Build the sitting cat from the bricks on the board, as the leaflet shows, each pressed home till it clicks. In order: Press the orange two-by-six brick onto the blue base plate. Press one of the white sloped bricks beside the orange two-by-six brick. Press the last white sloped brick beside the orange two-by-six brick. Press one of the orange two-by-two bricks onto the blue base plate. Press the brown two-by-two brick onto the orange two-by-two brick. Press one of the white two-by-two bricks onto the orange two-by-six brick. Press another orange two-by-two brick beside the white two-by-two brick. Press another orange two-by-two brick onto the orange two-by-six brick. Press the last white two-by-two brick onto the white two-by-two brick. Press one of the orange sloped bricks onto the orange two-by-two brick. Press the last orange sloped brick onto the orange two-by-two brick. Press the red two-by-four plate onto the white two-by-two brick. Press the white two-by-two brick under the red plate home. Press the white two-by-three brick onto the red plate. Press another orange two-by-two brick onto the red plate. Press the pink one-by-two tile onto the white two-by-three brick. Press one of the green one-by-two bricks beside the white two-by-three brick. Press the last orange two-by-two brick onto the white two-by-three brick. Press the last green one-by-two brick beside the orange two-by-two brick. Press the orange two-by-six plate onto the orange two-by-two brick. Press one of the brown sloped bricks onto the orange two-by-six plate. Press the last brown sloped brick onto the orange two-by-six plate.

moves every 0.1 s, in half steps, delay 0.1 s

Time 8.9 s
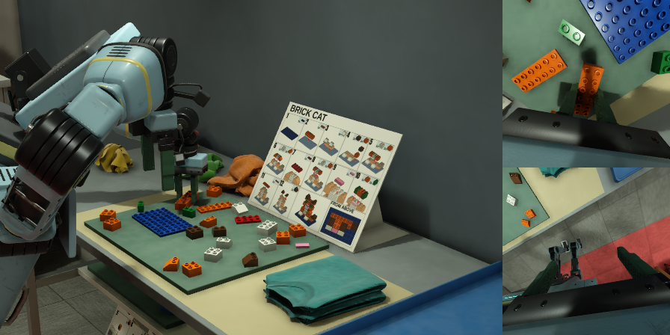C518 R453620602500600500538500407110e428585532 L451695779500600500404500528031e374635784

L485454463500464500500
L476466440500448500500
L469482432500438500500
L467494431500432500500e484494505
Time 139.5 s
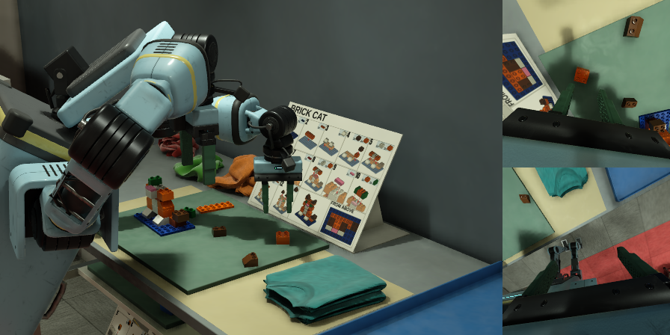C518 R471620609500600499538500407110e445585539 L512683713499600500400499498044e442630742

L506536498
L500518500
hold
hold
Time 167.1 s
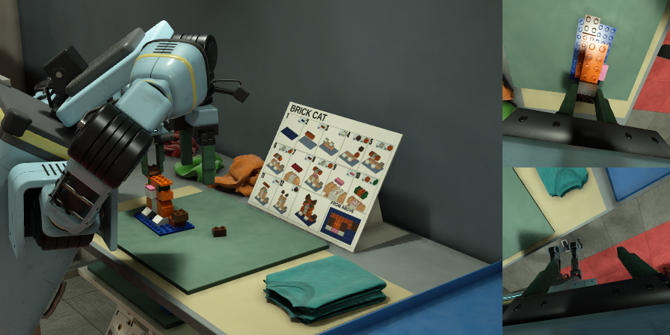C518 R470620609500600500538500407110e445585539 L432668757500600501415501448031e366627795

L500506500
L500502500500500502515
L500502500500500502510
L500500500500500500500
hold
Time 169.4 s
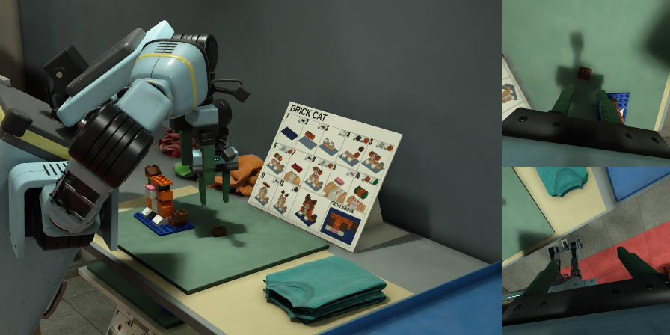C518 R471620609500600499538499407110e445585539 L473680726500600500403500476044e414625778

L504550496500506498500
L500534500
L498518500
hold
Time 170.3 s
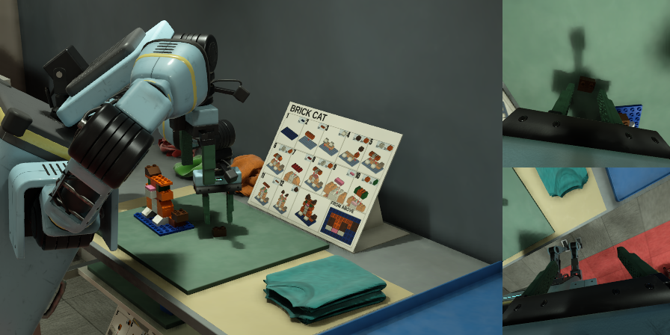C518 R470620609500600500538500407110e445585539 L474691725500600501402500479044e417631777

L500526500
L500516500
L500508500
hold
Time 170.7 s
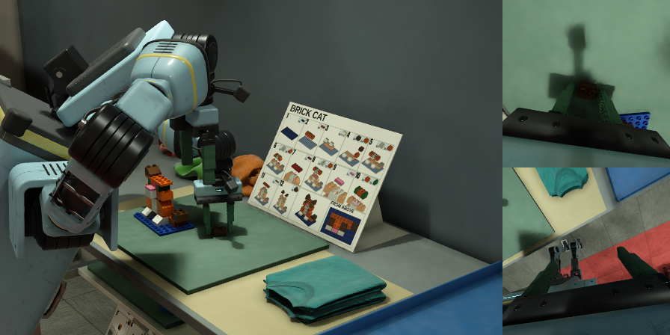C518 R470620609500600500538500407110e445585539 L474697725500600501402500479044e417634776

hold
L500500500500500500460
L500500500500500500460
L500500500500500500464
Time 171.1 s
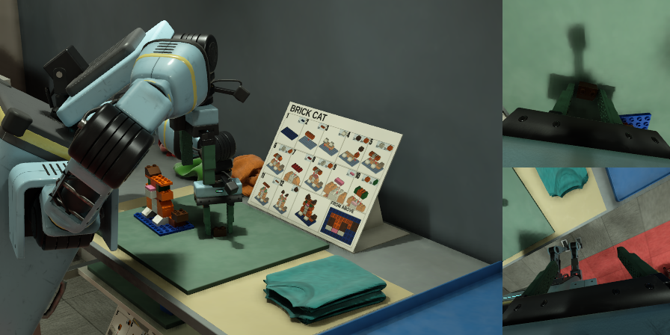C518 R471620609500600500538500407110e445585539 L474697725500600501402500479036e417634776

hold
hold
hold
L500474500500498500500
L498444500500494500500
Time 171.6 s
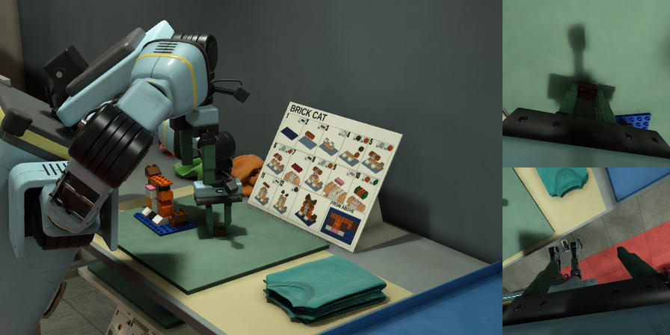C518 R471620609500600500538500407110e445585539 L474697725500600501402500479031e417634776

L494416504500490500500
L487400507500484500500e485446507
L471394514500480500500e471440512
L450402520500480502500
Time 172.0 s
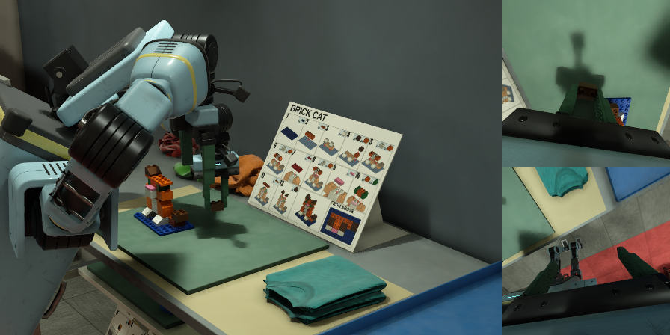C518 R471620609500600500538500407110e445585539 L471675727501600501405501467031e413622778

L429428533500480502500
L417454544500480500500
L406480551500480502500
L404492549500482502500
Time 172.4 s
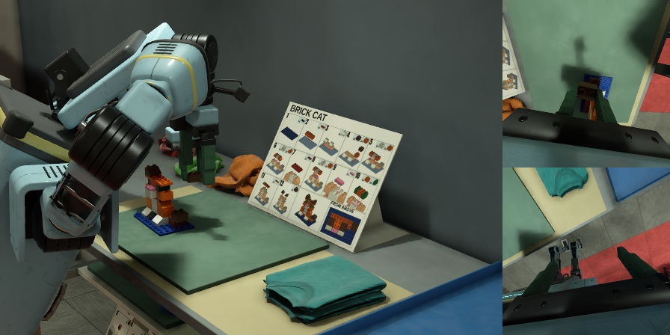C518 R470620609500600500538500407110e445586539 L456664734501600500411501455031e402619784

L419500542500488502500
L439506532500492502500e434504521
L469512518e461504513
L491514507
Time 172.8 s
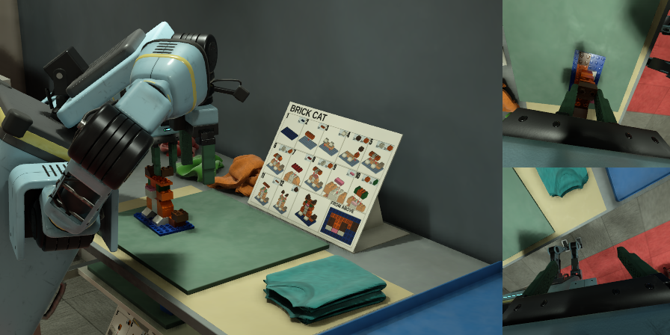C518 R470619609500600500538500407110e445585539 L440664742500600500415500448031e384621792

L500512502
hold
hold
hold
L500506502
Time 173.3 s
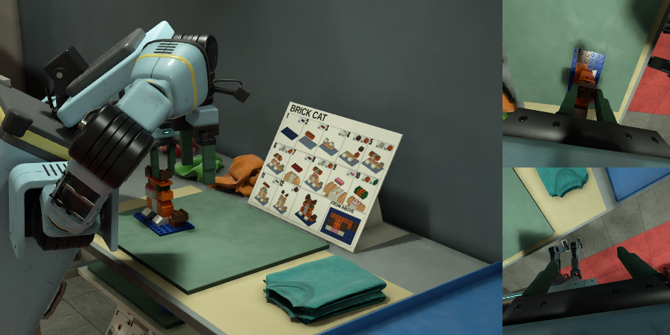C518 R470620609500600500538500407110e445585539 L440665742500600500415500448031e382621792

L500512502
L500512502
L500510502
L500512500
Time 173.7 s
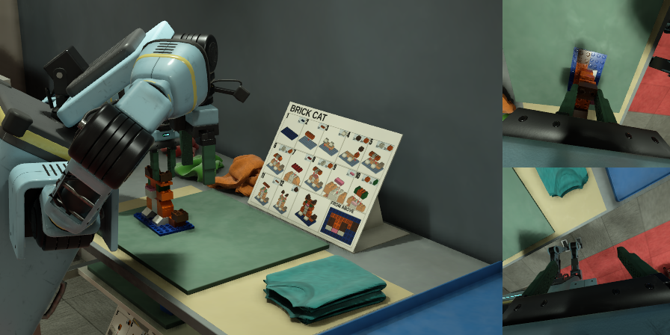C518 R471620609500600500538500407110e445585539 L440667743500600500415500448031e382622793

L498518500
L498518502
hold
hold
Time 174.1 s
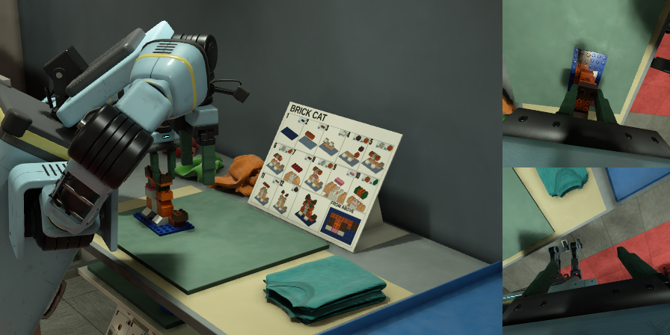C518 R470620608500600500538500407110e445585539 L440668743500600500415500448031e382623793

hold
L500508502
L498502502500500500515
L498502500500500500510
L500502500
hold
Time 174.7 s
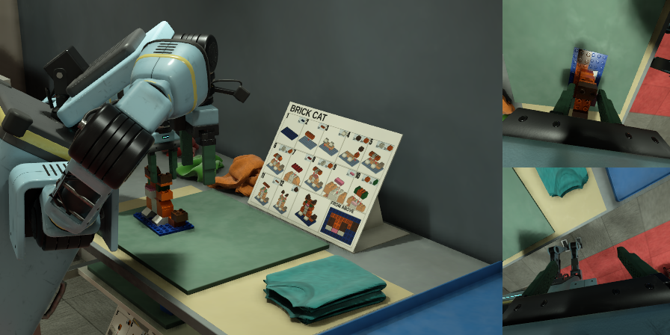C518 R471620609500600500538500407110e445585539 L440669743500600500415500448041e381623793

L500498500
hold
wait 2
L500474498
L498448494
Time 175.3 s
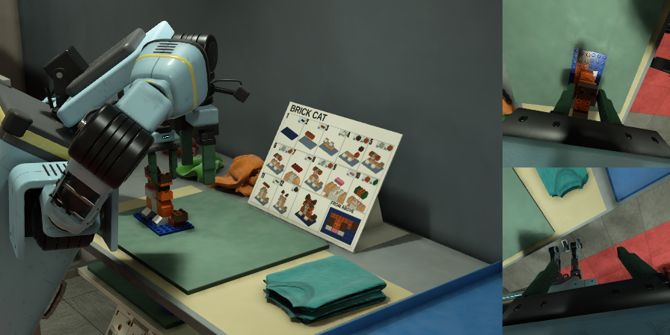C518 R471620609500600500538500407110e445585539 L440668743500600500415500448041e382623793

L494430473
L488426451500500500540e525452482
L482448424500500500540e540452475
L479476408500500502540e550460472
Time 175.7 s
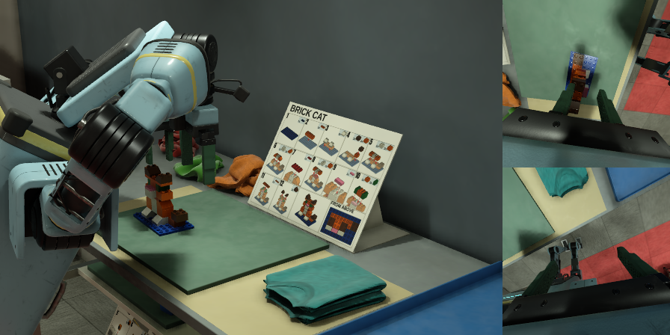C518 R470620609500600499538500407110e445585539 L438653735501600501415501448050e385616791

L480494414500500502540e550468472
L485498433500500500538
L490502451
L490504467
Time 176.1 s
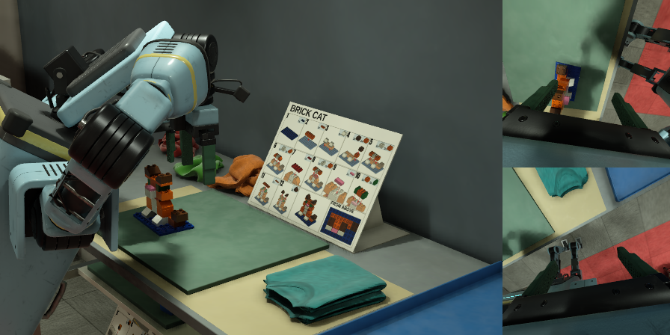C518 R471620609500600500538500407110e445585539 L434651718500600501415501448108e395609785

L495502484
hold
L500500500
hold
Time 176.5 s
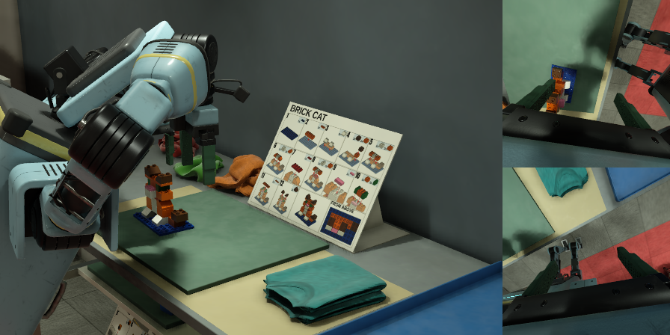C518 R471620609500600500538500407110e445585539 L433652715500600501415500448110e398607783

hold
hold
hold
hold
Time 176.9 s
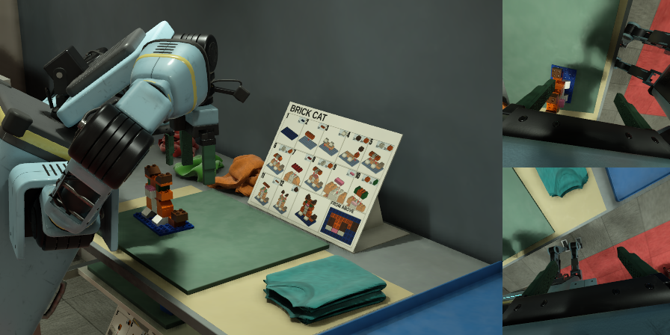C518 R471620609500600500538500407110e445585539 L433652715500600501415500448110e398607783

hold
hold
hold
hold
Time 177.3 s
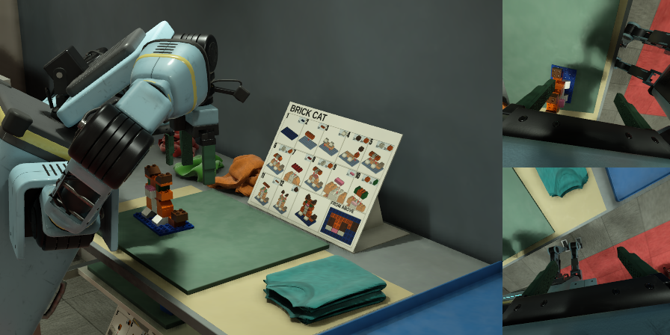C518 R471620609500600500538500407110e445585539 L433652715500600501415500448110e398607783

done
